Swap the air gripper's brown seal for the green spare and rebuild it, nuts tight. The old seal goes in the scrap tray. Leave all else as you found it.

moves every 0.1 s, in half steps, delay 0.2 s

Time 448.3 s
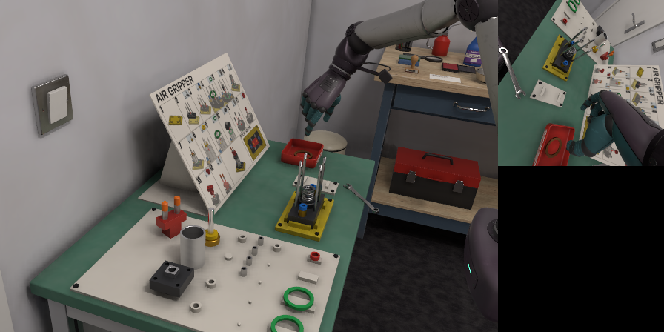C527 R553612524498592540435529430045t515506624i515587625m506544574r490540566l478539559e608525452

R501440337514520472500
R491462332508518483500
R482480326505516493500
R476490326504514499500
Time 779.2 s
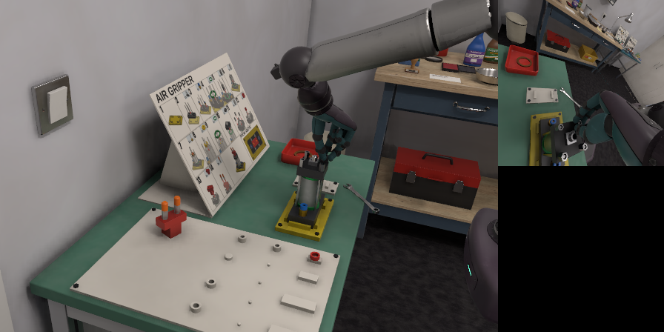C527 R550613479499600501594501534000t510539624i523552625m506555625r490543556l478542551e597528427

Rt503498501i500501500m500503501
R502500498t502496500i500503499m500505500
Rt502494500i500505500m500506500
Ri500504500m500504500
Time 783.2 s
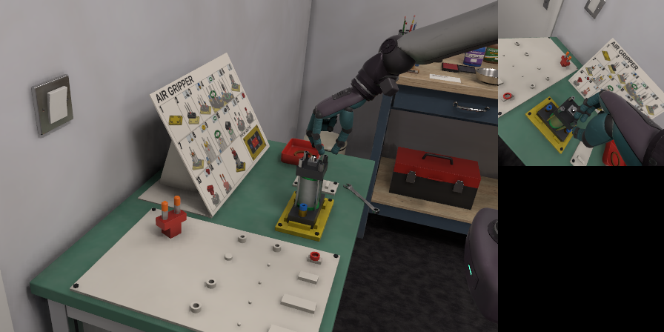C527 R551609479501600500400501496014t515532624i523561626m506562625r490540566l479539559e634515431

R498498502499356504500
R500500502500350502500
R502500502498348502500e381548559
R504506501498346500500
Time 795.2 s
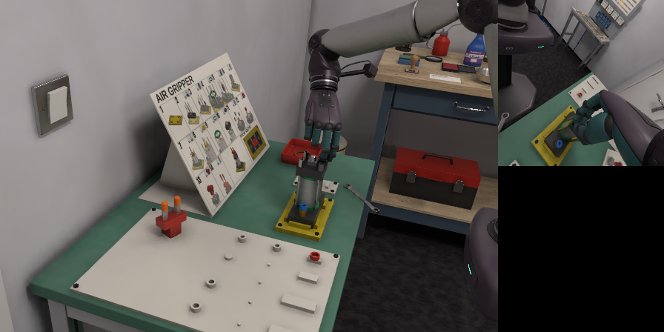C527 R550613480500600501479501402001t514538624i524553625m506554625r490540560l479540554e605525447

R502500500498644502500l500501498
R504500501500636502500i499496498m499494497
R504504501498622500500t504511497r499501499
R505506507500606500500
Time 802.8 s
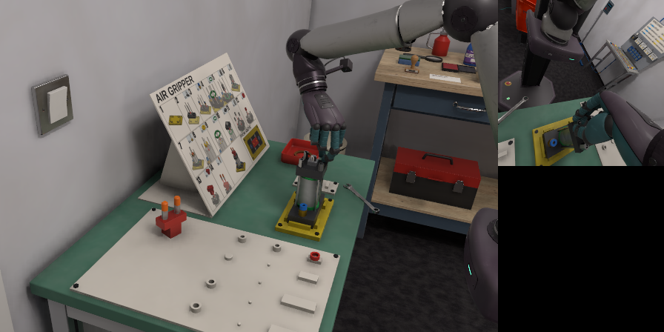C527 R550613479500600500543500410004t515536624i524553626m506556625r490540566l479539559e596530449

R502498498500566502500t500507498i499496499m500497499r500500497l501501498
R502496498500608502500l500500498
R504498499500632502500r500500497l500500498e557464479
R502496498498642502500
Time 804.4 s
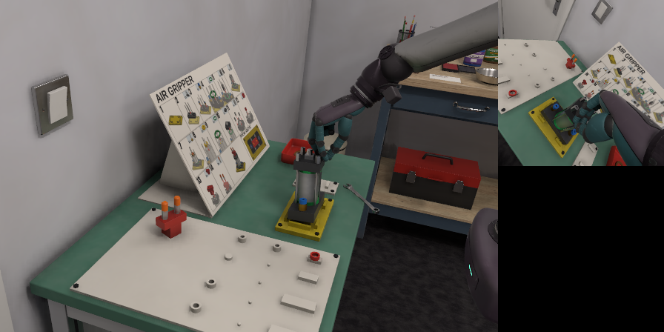C527 R551613478499600499400499507000t515542623i523550625m506552624r490542556l478542551e636515431

R501502506t501501500i500499500m500499500r500501499l500500499
Rt501499500i500501500m500501500r500500501l500499501
R502500502500500500500t501500500r500499502l501499502
Ri500501500m500500501r500499503l501499503
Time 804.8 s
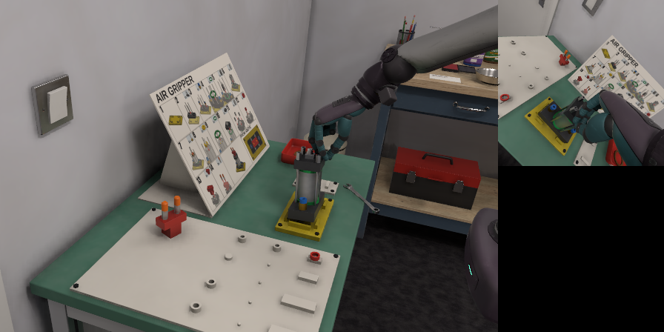C527 R551613478499600500401499512000t514541623i523549624m506552624r490543556l478542551e636515431

Rr500499503
Ri500499500m500499500l500499502
hold
Rr500500501
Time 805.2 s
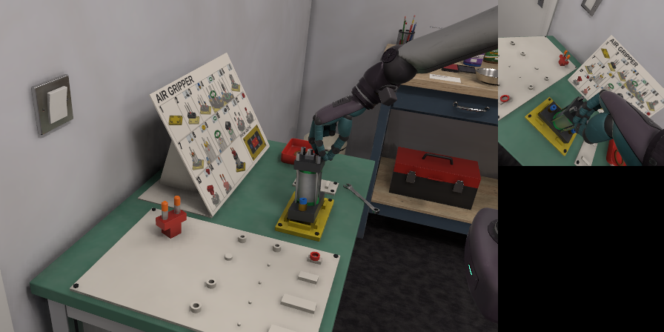C527 R551613478499600499401499513000t514541623i523550624m506553625r490542559l479541553e637515431

R501496504t501500500i500501500m500501500r500500501l501500501
R501492504t501496501i501506501m500505501r500500502l501500502
R501488504t501493501i501510501m500508501l500500503
R501486506t500492501i500510501r500500502l500500503
R501484504m499506500r500500502
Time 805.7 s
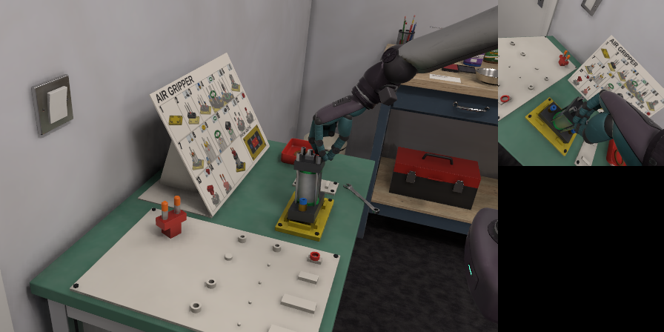C527 R551612478499600499401499513000t515539624i523553625m507555625r490541561l479540556e637515431

R501484504i500503500r500500502l500500502
R499484504r500500502
R499484504r500500502
R499484506l501499501
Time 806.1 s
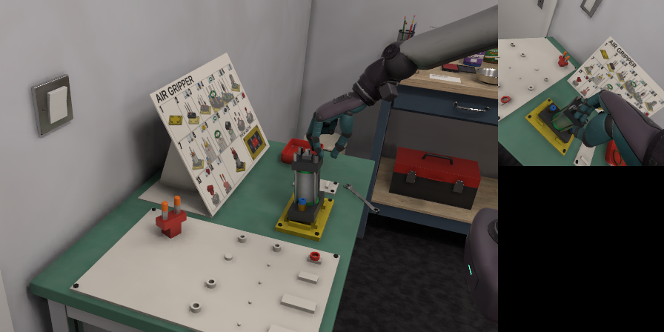C527 R551610478499600499401499513015t515532624i523561625m506562626r490541564l478540559e639515431

R501484504r500499501
R501486504r500499501
R501486504
R502490500m500499500
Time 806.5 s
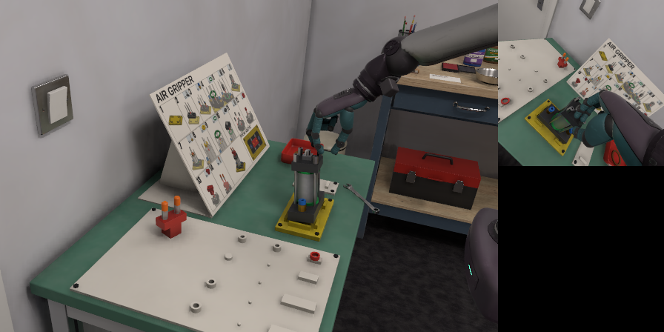C527 R550608478499600499401499513015t515532624i524561625m506562625r490541565l479539560e640515431

R500492500
hold
hold
hold
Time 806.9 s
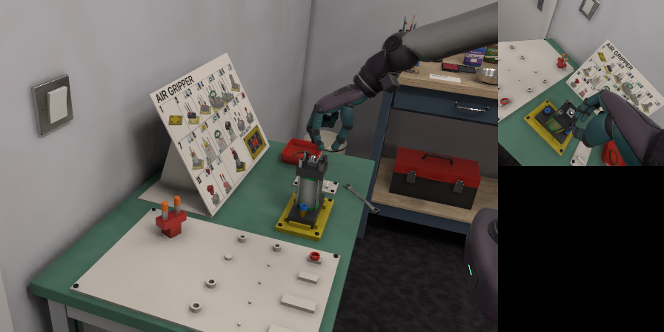C527 R551606479499600499401499512015t515532624i524561625m506562625r490540566l479539560e640515430

hold
hold
R502500502500514498500
R501500504500530498500
R502500502500546498500
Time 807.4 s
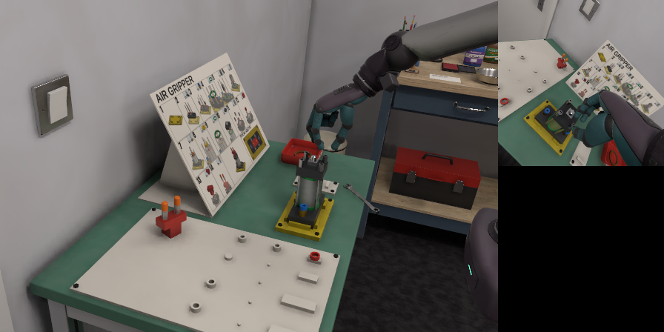C527 R550606479500600500401500514015t515532624i524561625m506562625r490540566l479539560e641515430

R502500502502556500500
R500498500502562500500
R498498500502564502500
R498496500500566502500
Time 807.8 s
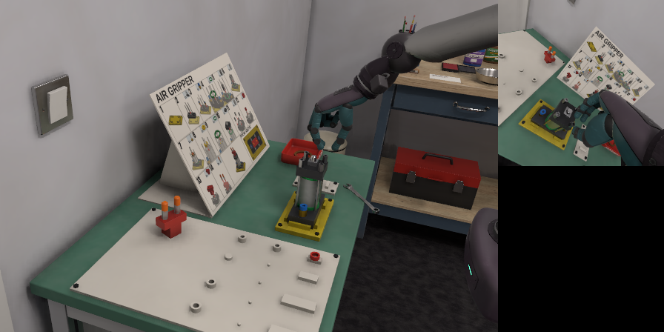C527 R551607479501600500408501540015t515532624i524561625m506562625r490540566l479539560e644515430

R498498500500568502500
R500498502500572502500
R500498502502584500500
R499496504502598500500
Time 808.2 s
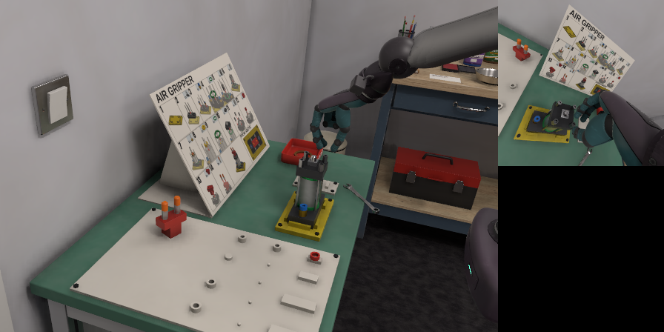C527 R550607479501600499429501570015t515532624i524561625m506562625r490540566l479539560e644515430

R498496504504600501500
R499496504504592502500
R500498502504566501500
R502498500502540500500
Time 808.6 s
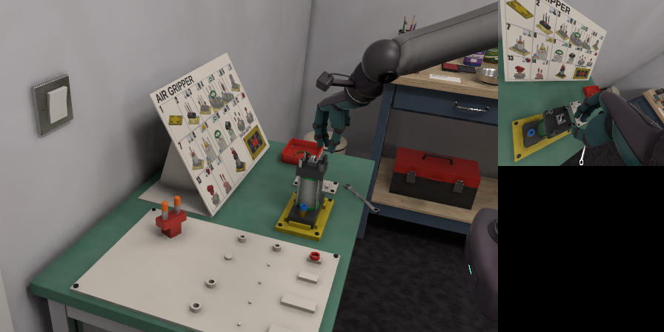C527 R550607479500600499473501596015t515532624i524561625m506562625r490540566l479539560e637515431

hold
hold
hold
hold
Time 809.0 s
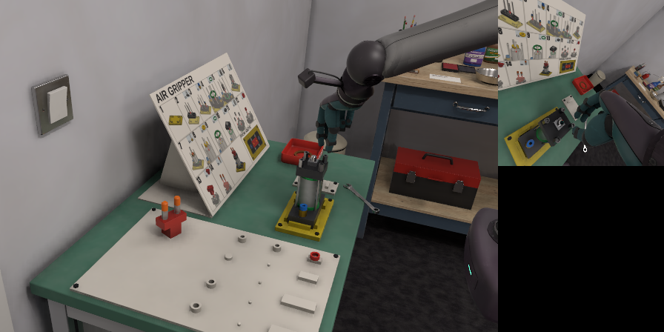C527 R550606479500600500489500599015t515532624i524561625m506562625r490540566l479539560e633515430

hold
R502514502500498500500
R502530502498496502500
R502538502
R504536502
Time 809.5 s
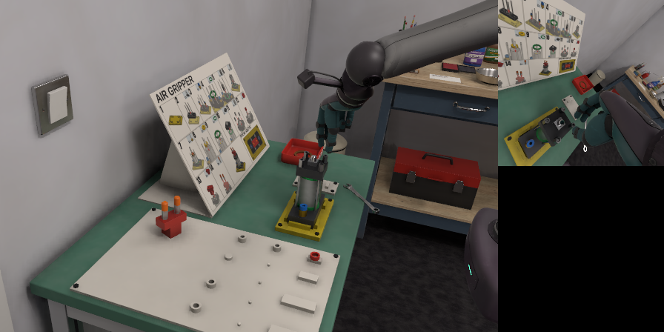C527 R550608479500600500489500599015t515532624i524561625m506562625r490540566l479539560e632515431

R504524501500498500500
hold
hold
R502500500
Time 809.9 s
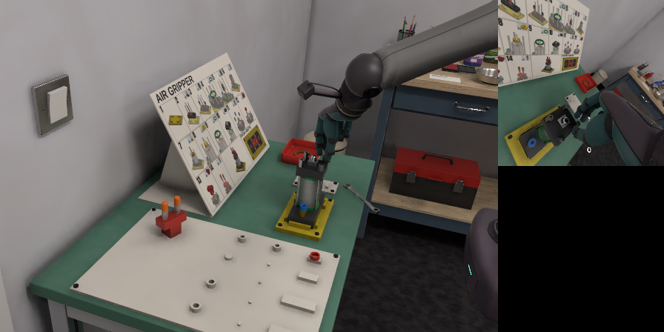C527 R550613479500600500488500599015t515532624i524561625m506562625r490540566l479539560e630516431

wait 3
Rt500505500i500495500m500495500
hold
Rt500505500i500495500m500495500
Ri500494500m500495500
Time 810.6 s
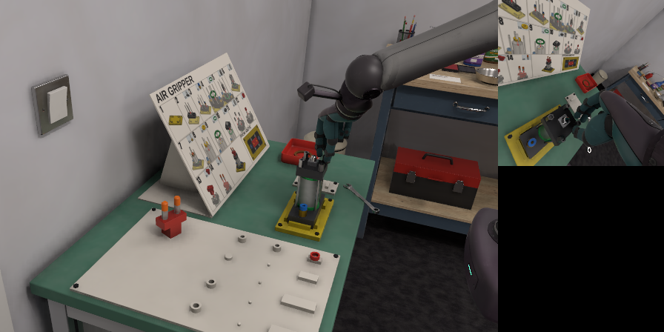C527 R550613479500600500487500599008t515535624i524558626m506558625r490540566l479539560e630516431

Rt500499500i500495500m500495500
Rt500499500i500495500m500497500
Rt501506499i499499499m500499499l500500499
Rt501511497i499498498m500498498r500500497l500500498
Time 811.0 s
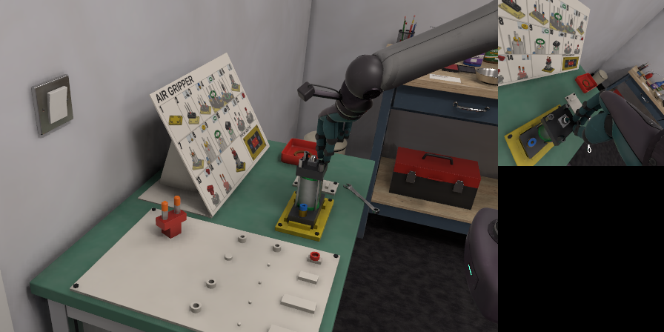C527 R550613479500600500487500599004t515535625i524553626m506554626r490540566l479539560e630516431

R502500500500506500500l501500497
R502500500500538500500i499497499m500496498r500500497
R502498502500574500500i499496499r500500497l501501497
R500498502500604500500t500510497i499495499m500495498r500500497
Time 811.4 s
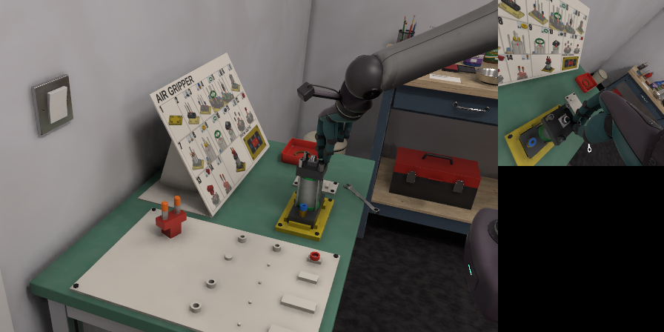C527 R550613479500600500493500600002t515538624i524554625m506555625r490540563l479539557e628516431

R500498502500620498500t501511497i499495498l500500498
R500498502500628498500t501512496i499495498m500495498r500500497l500500498
R500500502500630498500l500500498
R500500502500632500500r500501497l500501498
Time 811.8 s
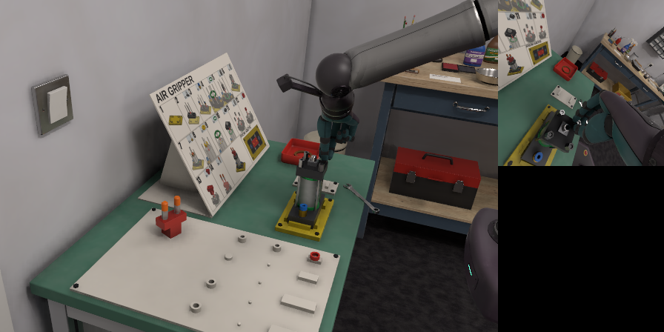C527 R550613479500600500550500586001t514537625i524552625m506554625r490540560l479539555e613520430

R502498502500632500500t503512496m499494497l500501498
R502498502500632500500
R502498502500626500500t503509498i499497499m499495498
R502498502498592500500t501503499i500499499m500499499
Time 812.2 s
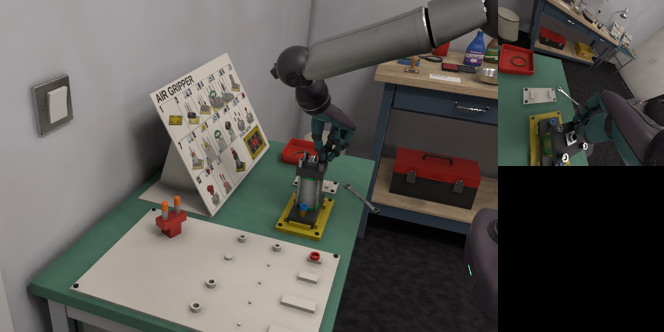C527 R550613479500600500595500532000t514538624i524552625m506555625r491541557l479540552e598527432

Rt500499500i500501500m501502500r500500501l500500501
Rt500496500i500503500m501504500
R502498500500508500500t500495500i500505500m501505500
Rt501494500i500508500m500506500r500499504l501498502
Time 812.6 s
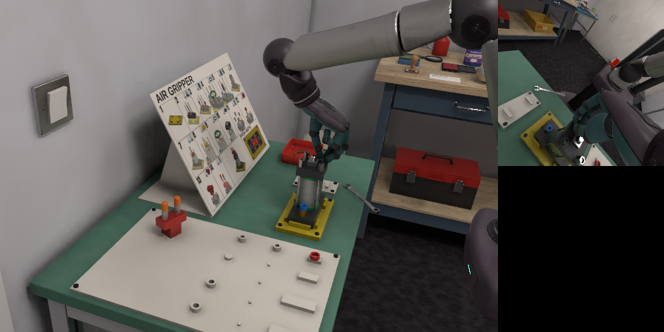C527 R550613479500600500600500493004t514536624i524554625m507557625r491541558l478541553e592530435

Rt501497500i500508500l501498503
Ri499504500m499502500l500499505
Rr500500502
Rm500499500r500500502
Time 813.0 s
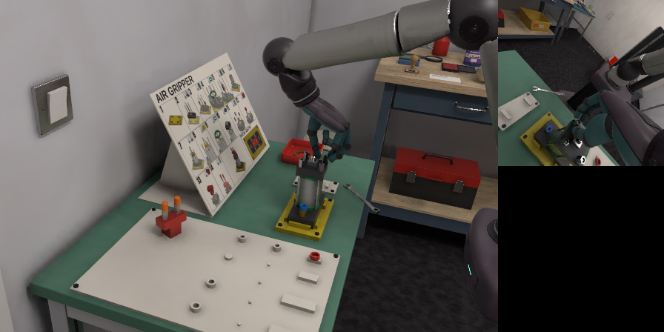C527 R550613479500600500600500492016t515532624i524562625m507562625r491540562l479539556e592531435

Rl500500502
Rr499500502
Rr499500502
hold
Rr500500502
R502498500500498500500
R502490500500482500500
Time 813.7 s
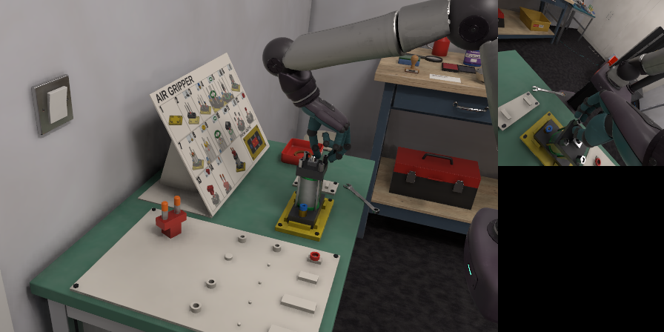C527 R550613479500600500600500492015t515532624i523562625m507562625r490540565l478539559e592531435

R504482501500458500500
R504476501500420500500
R504474499500386500500
R504480499500364500500
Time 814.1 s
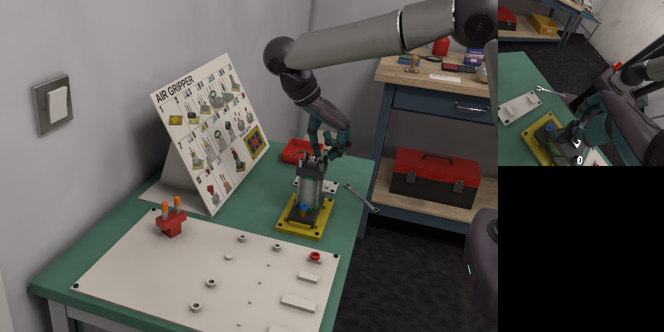C527 R550611479500600500599500511015t515532624i523562625m507562625r490540566l478539559e595528433

R504486499500352500500
R502494500500346500500
R502498500502344500500
R502506500502346500500
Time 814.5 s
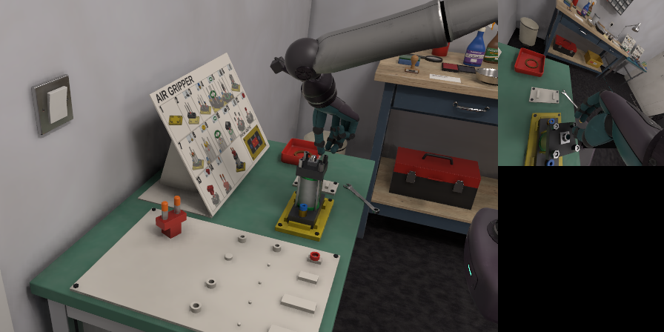C527 R550609479500600499564501577015t515532624i523562625m507562625r490540566l478539559e611520430

R502514498502350500500
R504522497502368500500
R504524497502392500500
R504518497502428502500
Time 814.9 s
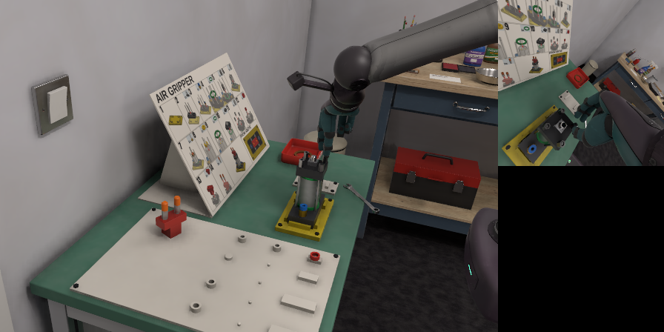C527 R550611479501600499488501599015t515532624i523562625m507562625r490540566l478539559e630516430

Rt500505500i500496500m500495500
hold
Rt500505500m500494500
R502500502t500505500i500496500m500494500
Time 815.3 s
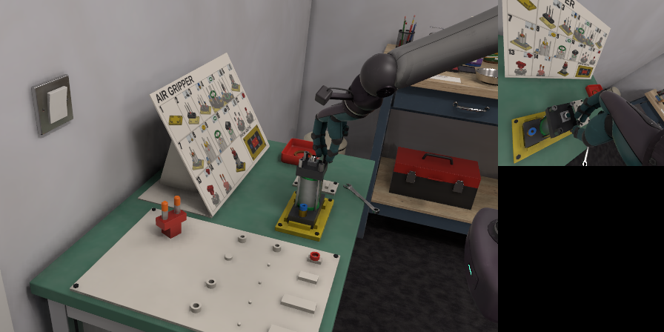C527 R550613479500600500458500591009t515535625i523559625m507558626r490540566l478539559e636515431

Rt500500499m500494500
Rt500500499i500496500m500499499
Rt500504499i500500499m500498499
Rt501510498i500499499m499497498r500501499l501500499
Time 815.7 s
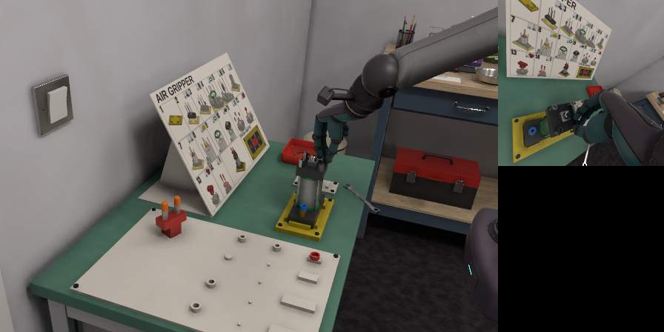C527 R550613479500600500458500591005t515535624i524556625m507554626r490540566l478539559e636515431

Rt501514497i499498499m499494498r500500497l501500497
Rt501511497m499495498
R502498502500504500500i499496499r500500497
R502500502500524500500t501510496r500500497l501501497
R500500502500550500500t501512496i499495498m500495497r500500497
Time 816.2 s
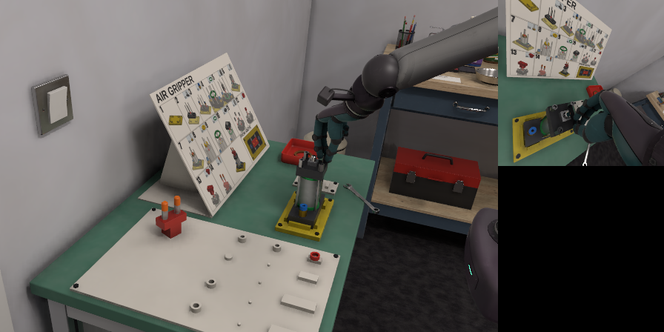C527 R550613479500600500458500591002t515538625i523556625m506553626r490540564l479539557e636515431

R500500502500578500500r500500497
R500500502500600500500r500500497l500500498
R500500502500616500500l500500498
R500500502500628498500r500501497
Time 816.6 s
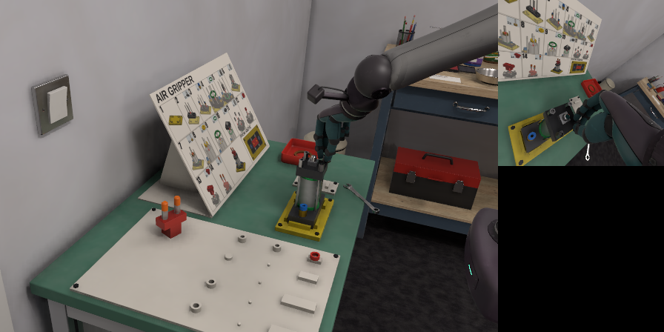C527 R550613479500600499484501599002t515538624i523555625m506553625r490540560l479540554e629516430

R500500500500636498500
R500500500500640498500l500501499
R500500500500642498500
R502500502500642498500t500512496m500495498r499501499
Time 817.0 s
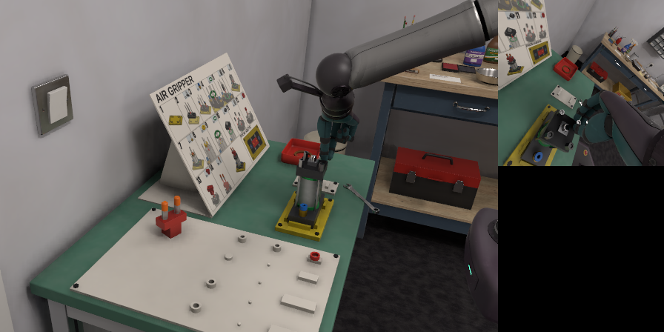C527 R550613479500600499551501586002t515538624i523555625m506553625r490541557l479540552e610521430

R502500502500642498500
R502500502500634498500t501509497i499497499m500496498l500501499
R502500502498598498500t501503499i500499499m500498499r501500500l500501500
R502500502498556500500t501499500i500501500m500501500l500499500
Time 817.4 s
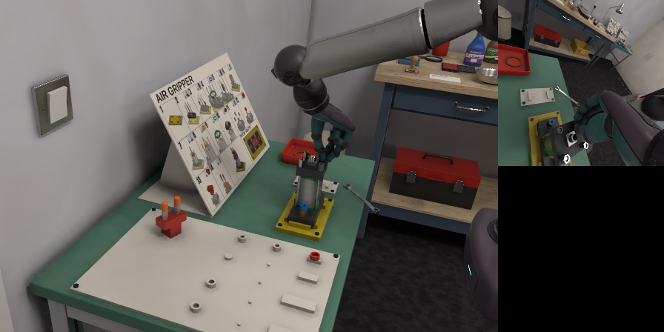C527 R550613479500600500597500525001t514538624i523556625m506554626r490541557l478541551e595528433

Rt501497500i500503500m500503500l500499501
Rt501494500i500505500m500505499
R502500500500504500500t501493500i500506500m500507499r499500503l501499504
Rt501493501i500503501m500506500r499499504l501499503
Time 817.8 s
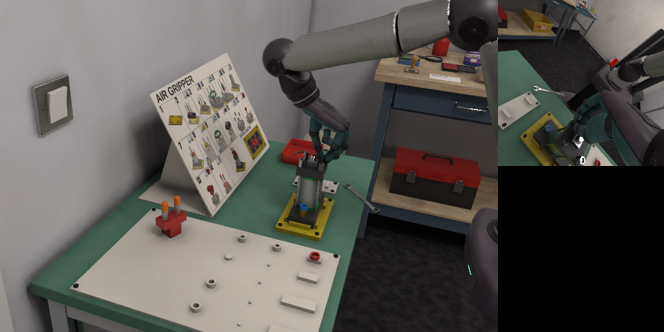C527 R550613479500600500600500493004t514538624i523558625m506556626r491541557l478541552e592531435

Rt500497500m500503500r499499507
Ri500499500l500499504
Rr500500504
Rl500500504
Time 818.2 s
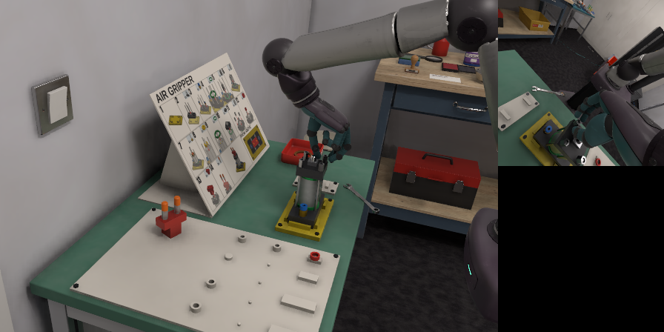C527 R550613479500600500600500492016t515531624i523562626m506562625r490540562l479540555e591531435

Rt499500500r500500502
hold
Rt499501501
hold
R502496500500496500500
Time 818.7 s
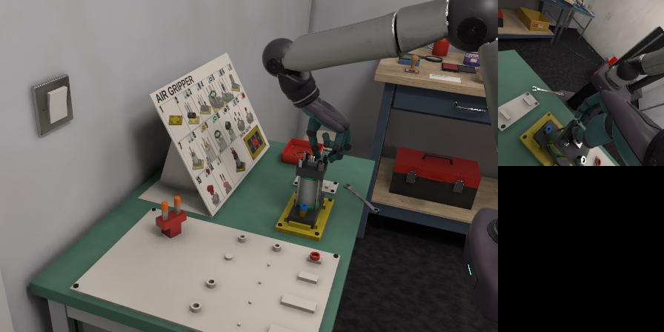C527 R550613479500600500600500492015t515531624i524561625m506562625r490540566l478539559e591531435

R502488500500480500500
R504480501500456502500
R504474499500420502500
R504474499500386502500t499500499
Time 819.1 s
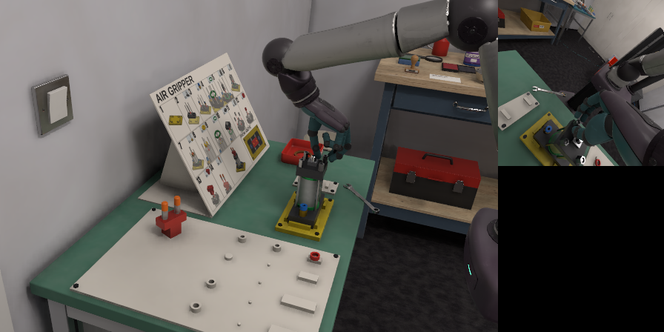C527 R550612479500600500600500497014t515532625i524561625m506562625r490540566l478539559e593530434

R502480498502362500500
R502488500502352500500
R502494500502346498500
R502498498502346500500
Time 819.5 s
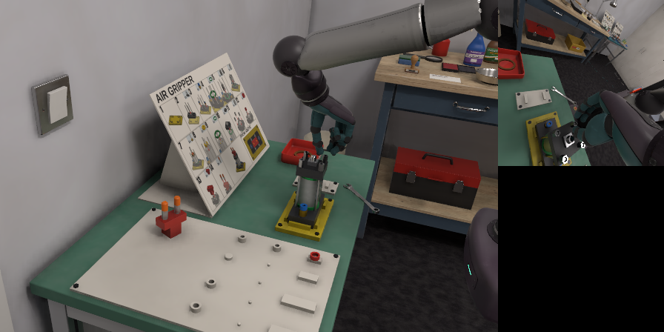C527 R550609479499600499584501554014t515533624i524561625m506562625r490540566l478539559e606522429

R504504499502346500500
R504514499502350500500
R504522499502366500500
R504524497502390500500
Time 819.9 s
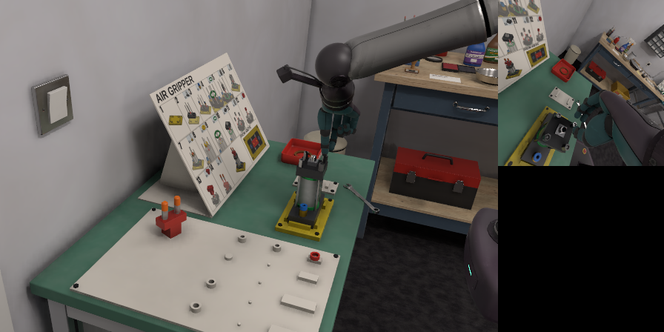C527 R550609479500600499516501599014t515533624i524561625m506562625r490540566l478539559e627516430

R504518499502428502500
Rt501504500i500496500m500496500
R502504500
Ri500496500m500496500
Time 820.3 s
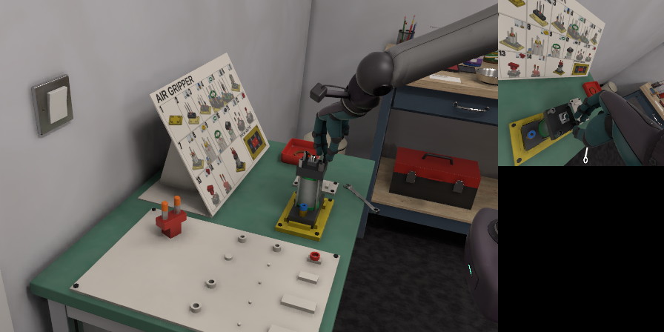C527 R550613479500600500460500592014t515533624i524561625m506562625r490540566l478539559e636515430

Rt500504500i500496500m500496500
Ri500496500m500496500
Rt500499500i500499500m500496500
Rt500501500i500499500m499500500
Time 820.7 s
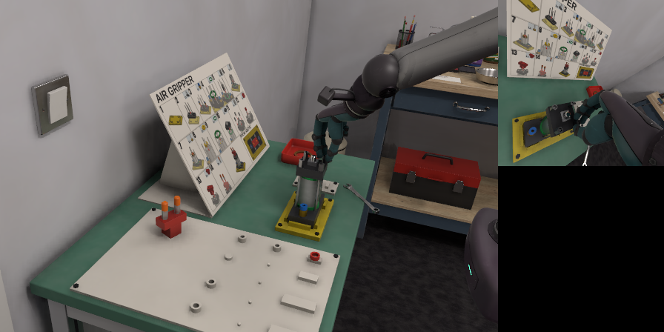C527 R550613479500600500457500590006t515537624i524557625m506556625r490540566l478539559e636515430

Rt501506498i499497499m500498499r500500499l501500499
Rt501511497i499495498m500497498r500500497l501500497
Rt501508497i499496498
R502500500500504500500t501508498r500500497
R502498502500524500500i499496499r500500497l501500498
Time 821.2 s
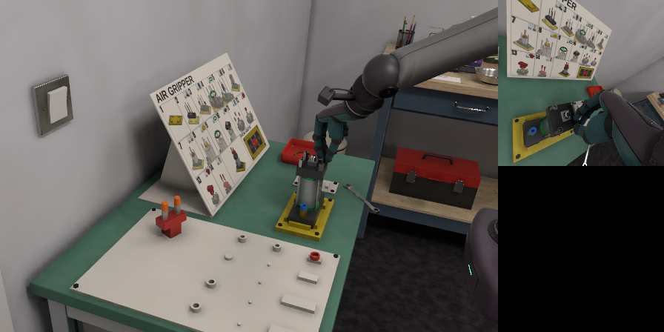C527 R550613479500600500457500590003t515538624i524555625m507555625r490540564l479539557e636515430

R502498502500550500500t501508498m499497499l501501498
R500500502500578500500r500500497l500501498
R500500502500600500500m500496498r500500497l500500498
R502500502500616500500t501509497l500500498
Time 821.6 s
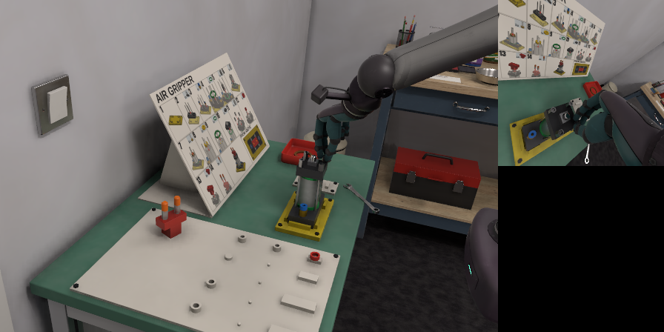C527 R550613479500600499478500597002t515538624i524555625m506555625r490540561l479540555e632515430

R502500502500628498500t501511496i499496498m500496498r500501497l500501498
R502500500500636498500l500501498
R502500500500640498500
R502500500500640498500r500501499l500501499
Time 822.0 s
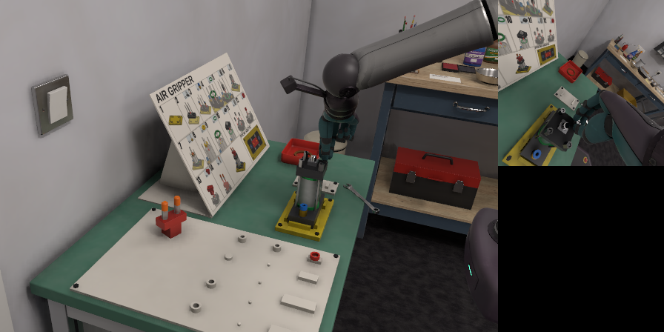C527 R550613479499600500543501590002t515538624i524554625m506554625r490541557l478541552e615519429

R502500502500640498500
R504500502498640500500e407550530
R504500502498634500500t502508498i499497499m500497499r500501499
R504498502498598500500t501502500i500499500m500499500r499500500
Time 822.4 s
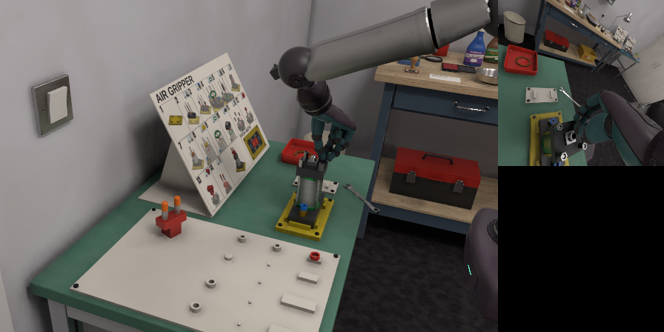C527 R550613479499600501594500535001t515539624i524555625m506554625r490541557l478542551e598527431

R502498500498558500500t500499500i500501500m500501500r500499500
Rt500497500i500503500m500503500
R502500500t500496500i500504500m500504500
hold
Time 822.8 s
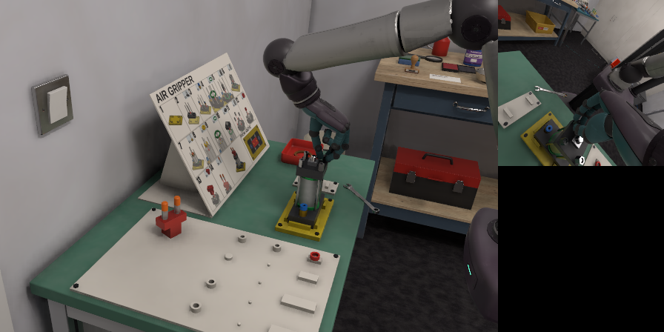C527 R550613479500600501600500493005t515536624i524557625m506556625r490541556l478542551e592530434

Rt500498500i500502500
Rm500501500
hold
hold
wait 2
